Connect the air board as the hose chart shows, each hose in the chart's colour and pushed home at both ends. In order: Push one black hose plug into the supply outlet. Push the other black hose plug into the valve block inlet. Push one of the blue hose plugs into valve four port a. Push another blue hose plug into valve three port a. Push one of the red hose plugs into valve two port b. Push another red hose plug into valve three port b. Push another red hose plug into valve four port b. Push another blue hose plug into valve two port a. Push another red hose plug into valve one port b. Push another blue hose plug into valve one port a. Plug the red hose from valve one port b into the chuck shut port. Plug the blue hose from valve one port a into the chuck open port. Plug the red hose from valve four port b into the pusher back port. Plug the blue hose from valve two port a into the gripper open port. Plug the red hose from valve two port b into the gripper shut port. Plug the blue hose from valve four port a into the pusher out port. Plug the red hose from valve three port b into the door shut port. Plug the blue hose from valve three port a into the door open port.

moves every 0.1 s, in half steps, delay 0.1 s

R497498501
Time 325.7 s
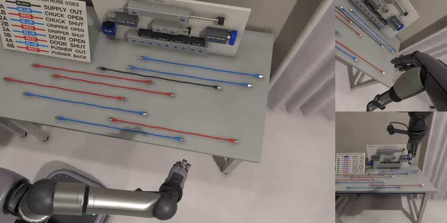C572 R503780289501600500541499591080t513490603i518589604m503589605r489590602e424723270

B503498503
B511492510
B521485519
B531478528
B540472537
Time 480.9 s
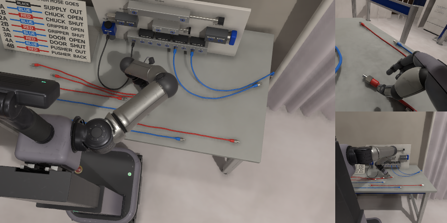C572 R490866390558581507520494402014t512521605i513558606m505536562r491534555e494787369

hold
hold
hold
R508510507500510500500
R518520513500518500500
R519524511500518500500
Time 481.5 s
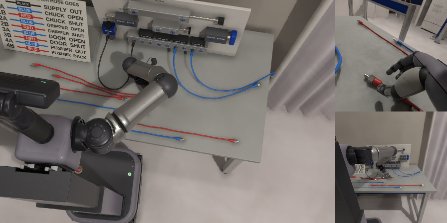C572 R491868391558581504516494401014t512521605i513558606m505536562r491534555e493788369

R515520506
R506514501
R503510499
hold
hold
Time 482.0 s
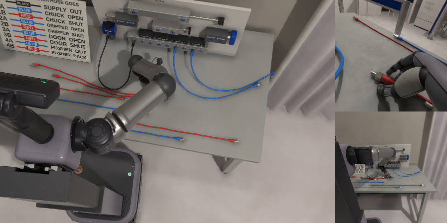C572 R493871392558581501510494401013t514521605i513558606m505536562r491534555e493790370

R501504498t499499500
Rt499505500i500494500
hold
Rt498505500i500494500
Rt498505500i501494500
Rt498505500i501494500
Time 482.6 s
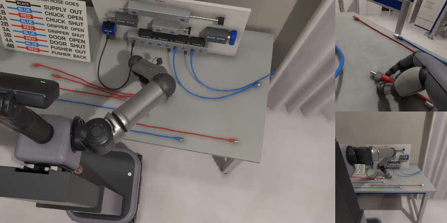C572 R494872392558581501510495401007t515525605i513552606m505536562r491534555e493790370

Rt497506500i500494500
Rt497503499i500497499
Rt498511496i501490496m500500499r500500499
Rt499519493i503483492m500500498r500500497
Rt500523490i504479490m500500497
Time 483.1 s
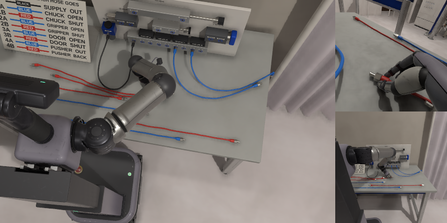C572 R494872392558581501510494401003t515527605i513548606m505536561r491534555e493790370

hold
Rt499522491m500500497r500500498
Rr500500498
Rm500500497r500500498
hold
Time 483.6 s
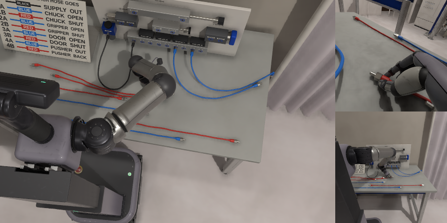C572 R494872392558581501510494401002t516528604i514548605m505536557r491534550e493790370

Rm500500497r500501498
R498492499
R499476502
R499456506500492500500t499519493i503482492m500501498r500501498
R498438508500480500500t500512496i502488496
R498430508502468501500t500510497i501491497
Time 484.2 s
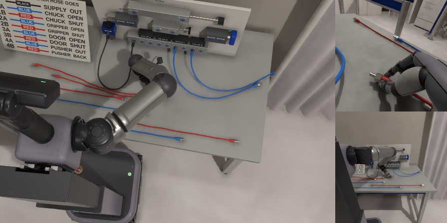C572 R494866393558581504515494401002t514528604i514548606m505537553r491536547e494786369

R500428507502462501500i501490496
R500432512502458501500
R500442516501458498500e491418504
R498456522501458498500
R497470528501458498500
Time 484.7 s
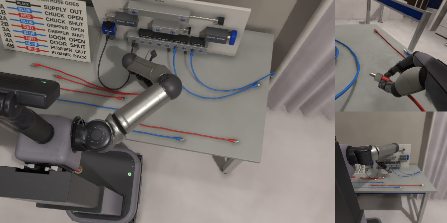C572 R494853396554582521541496409003t514527605i514548605m505538553r491536547e496772367

R495484532502458501500t501511497
R496492535501458503500
R497494536502458501500i501490497
R496494537502458501500
R496492537502458501500
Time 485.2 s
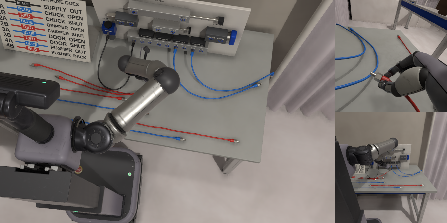C572 R493850405543582539570497429002t515528605i513549606m505537553r491536547e495768366

R498492538502458501500
R499494541502458501500
R498498546502456501500
R498506555502456501500
R499516564502458501500i502488496
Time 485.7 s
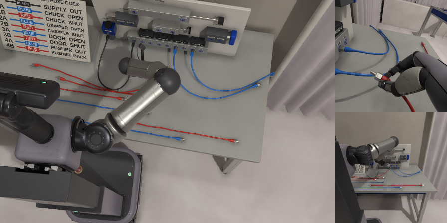C572 R493850414529582550588498452002t515528605i513549606m505537553r491536547e496766364

R498524573502458501500
R498528578502458501500t500513496i502486495
R498524573502464501500t501515495i503484494
R502516559500476500500t501517493i504482492
R504506540500488500500t501519492i504481491
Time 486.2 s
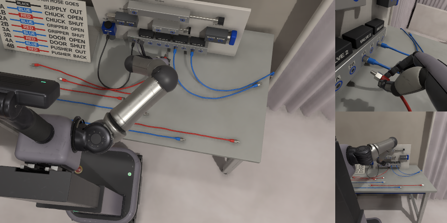C572 R492855431511581557598499481002t516528605i513548606m505537553r491536547e493768368

Rt500521492i504479490
R500498504502498501500t499515495i503485494
R498498499t498509497i502491496
hold
Ri501490496
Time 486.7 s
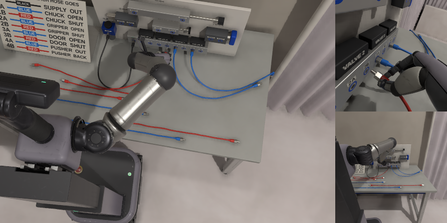C572 R493856434510581557599500484002t516528604i514548605m505537553r491536547e493768369

hold
hold
hold
R495502504
R495504509
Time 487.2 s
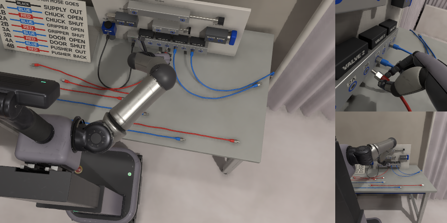C572 R493856434510581558599500483002t516528604i513548605m505537553r491536547e493768369

R494504510
R498502508
R499498506
R501496505500498500500
R501494505497494501500
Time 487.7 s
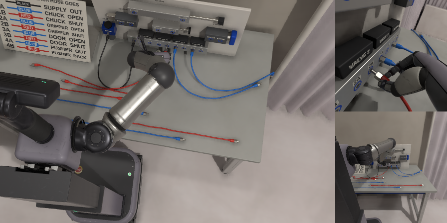C572 R492857436510581558599500484002t516528604i513548605m505537553r491536547e491769370

R502492504496490500500
R505490503493488500500
R505490503493486500500
R504492505495488501500
R500494507497490501500
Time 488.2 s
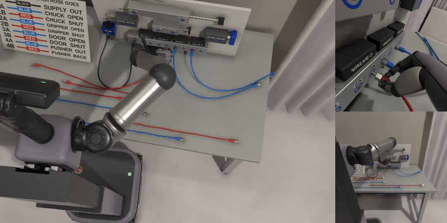C572 R494855437504584554600500492002t514528604i513548605m505537553r491536547e493767368

R500496507t501511497i502488496
Rt501513496i502486495
Rt502515495i503484494
Rt502517494i503483493
Rt502519493i503481492
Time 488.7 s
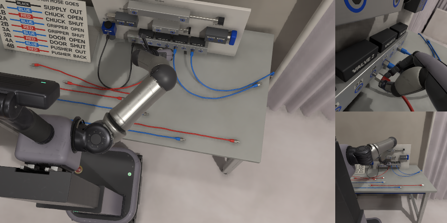C572 R494855437503584554600500495002t514528604i514548605m505537553r491536547e493767368

Rt503521491i504479490
hold
Rt502517493i502484492
Rt499507498i501493497
Rt497495502i499506502m500499505r500498505
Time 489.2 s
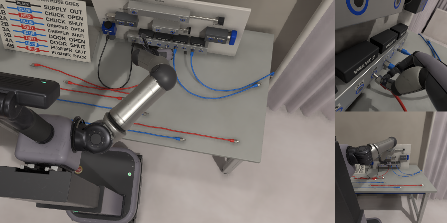C572 R494855438503584554600500495000t515534603i514542603m505537553r491536547e493767368

Rt498499501i500501501m500499509r500498508
Rt498498501i499504502m500500509
Rt499503501i500498501
hold
Rt500505500
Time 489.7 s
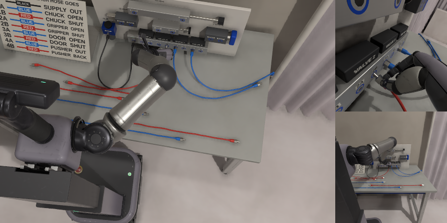C572 R494855438503584554600500495000t512533605i514544606m505537562r491534555e493767368

Rt501507498i501493498
Rt502515494i503485494m500500497r500500498
Rt503520491i504480490
Rt502515494i503486494m500500498
Rt501501498i500501499m500500501r500500501
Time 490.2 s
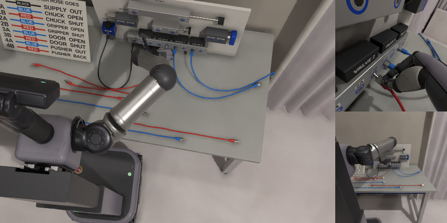C572 R494855438503584554600500495000t511535604i514541605m505537560r491534553e493767368

Rt501488500i498517501m500500502r500500502
Rt501485500i498518500
hold
Ri500506500
hold
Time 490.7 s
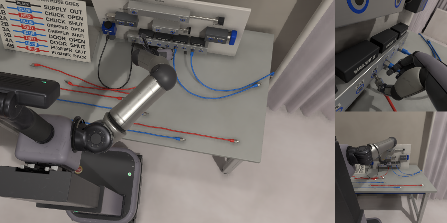C572 R494855438503584554600500495015t512520604i512559605m505537562r491534555e493767368

hold
hold
hold
hold
R494502494501506498500
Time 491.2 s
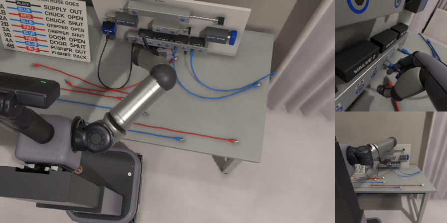C572 R494855438503584554600500495016t512520604i513559605m505537562r491534555e493767368

R492508490505514496500
R487514483508524495500
R485520479511530493500t500501500i500498500
R483522478512534491500i500499500
R483522478512536491500
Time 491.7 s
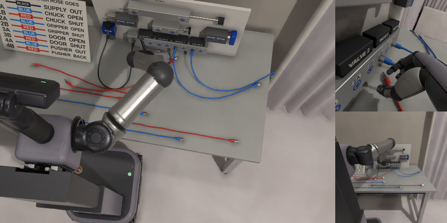C572 R492859434518580558597496475015t512520604i513558605m505537562r491534555e489771373

R488522481512536491500
R496524484512536491500
R503524488512536491500
R506524490512536491500
R510524492512536491500
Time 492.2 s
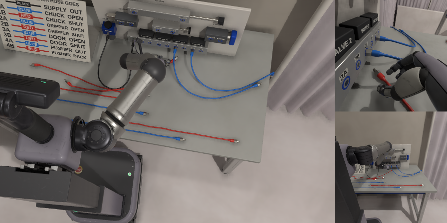C572 R492864431537573557587494451014t512520604i513558605m505537562r491534555e483779379

R516524493512534491500
R523520497510528494500
R525516501508520495500
R520510502
hold
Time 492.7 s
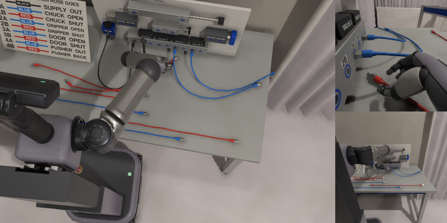C572 R497868431551567553576494435014t512520604i513558605m505537562r491534555e479786382

hold
hold
R508506510500502500500
R518512517
R518516520
R512514514
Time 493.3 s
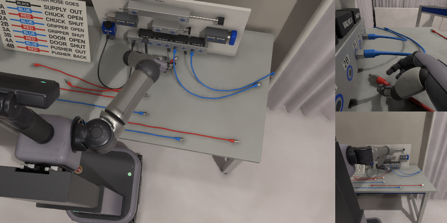C572 R500870433552567553575494434014t512520604i513558605m505537562r491534555e478788382

R506510506
R502508501
hold
hold
hold
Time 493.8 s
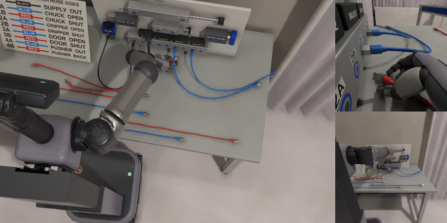C572 R501872434552567553575494434014t514521604i513558605m505537562r491534555e477790382

Rt499504500i500495500
hold
Ri500494500
Rt498504500i500494500
Ri500494500
Rt498504500i501494500
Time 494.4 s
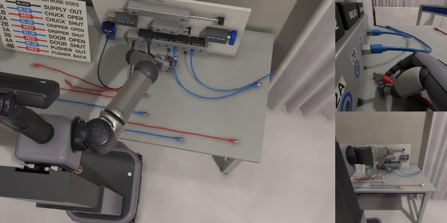C572 R501872435552567553575494434007t515525604i513551606m505537562r491534555e477790382

Rt498504500i501495500
Rt498503499i501495498
Rt499507498i501492497m500499498r500500498
Rt499510496i502490495m500500497
Ri501491497r500500498
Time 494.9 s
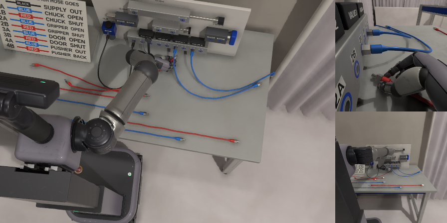C572 R501872435552567553575494434004t515526605i514547605m505537560r491534554e477790382

Rt499511497i502490497m500500497r500500498
Ri501490497r500500498
Rt499509498i502491497m500500497r500500498
Rt499510497i502490496r500500498
Rm500500497r500500498
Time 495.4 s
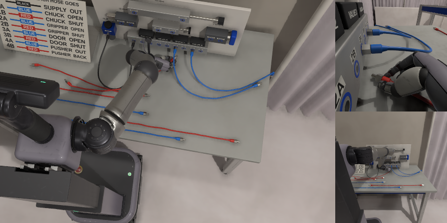C572 R501872435552567553575494434003t515526604i514548606m505537557r491534551e477790382

R498494499i501490496r500501498
R495482497500498500500m500500498r500501498
R490472494502490501500t499509498i500491497m500501498r500501498
R481468489502476501500t500506499i500494499m500501499
R476472486502466501500t501505499i501495499m500500501r500500501
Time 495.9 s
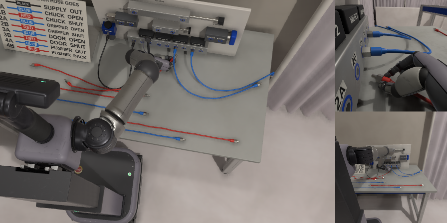C572 R500869434549567555577495437004t513526604i513548606m506538553r491535548e480786381

R474476485502460501500m500499502
R476474486501460503500m500499503r500500502
R479470488501458503500
R484464492501458503500e539460465
R485464494501458503500
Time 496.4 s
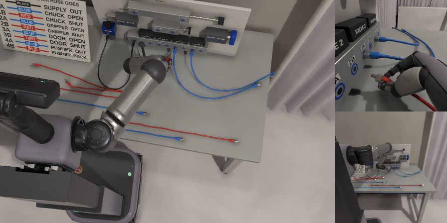C572 R495863432530568567593497463004t514526605i514548606m506537556r491535550e487776376

R489460496501460503500
R495456497502462501500
R498464503502470501500
R501482514502482501500
R500496519
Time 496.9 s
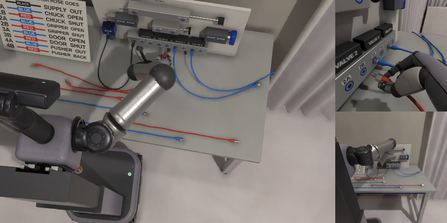C572 R493855432509567573599498489004t514526605i514548606m506537556r491535550e493769368

hold
R499500506
hold
hold
R501502503t501507498i501493497
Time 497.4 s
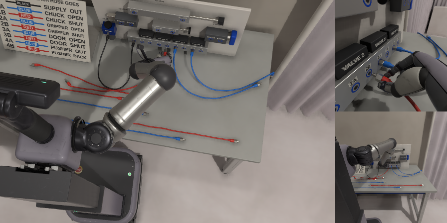C572 R493856434508567574600499491004t514526605i514548606m506537556r491535550e493769369

R505506508t501508498i501492497m500500499
R505506508r500500499
R503502507m500501498
R501500505
R499498506
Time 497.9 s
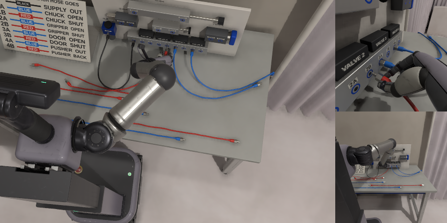C572 R494857436508567574600499491004t515526605i513548606m506537555r491535549e492770370

R499496506
R499494506497500501500
R499492509496500500500
R498492511495500501500t500510497i501491497r500501499
R497494512t501511497i502490497m500500499
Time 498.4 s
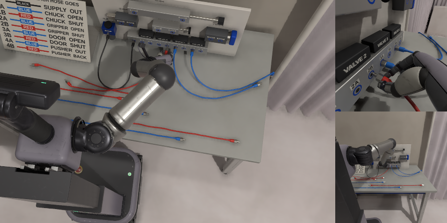C572 R494856436508569572600499491004t514526605i513548606m506538554r491535549e492770370

R495496516497500501500t502513496i502488496r500501498
Rt503514496i503486495
Rt503515495i503485494m500500499
Ri503484493
Rt503515495
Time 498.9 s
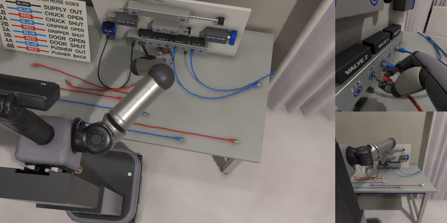C572 R494856437508570571599499490003t514527604i515548606m506538553r491537547e491769370

R496500514
hold
R494498506
R491498499
R492498498
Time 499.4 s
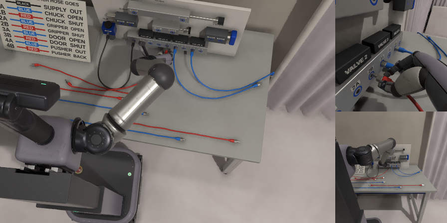C572 R494856436508570571600499490003t515527604i516548606m506538553r491537547e491769370

hold
R496496500t501511497i499489496
R496496502t500507498i499492498
hold
R500498504i501492498m500500501r500499501
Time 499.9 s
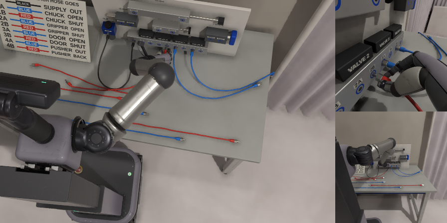C572 R493856437507570571600499491003t516527605i513548606m506538553r491537547e491769370

R499498506i501492497
R498498508
R498498508t501509497i502491496
R499498509t501510497i502489496m500500499
Rt501512496i502488495r500501499
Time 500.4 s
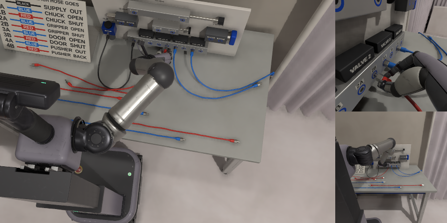C572 R493856438507570571600499490003t515527604i513548606m506538554r491536548e491769371

Rt501513496i502487495
R498500503t501515495i502485494
Ri503485494
hold
Rt501515495
Rt502518493i503481492
